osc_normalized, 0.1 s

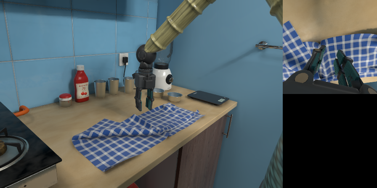R 727 -255 897, -1 0 -100, -45 -89 1, 37. Camera 177 389 1233, 63 -71 -32, -74 -67 5

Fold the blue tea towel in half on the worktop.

[0.066, 0.087, -0.013, 0.003, 0.000, 0.109, 0.35]
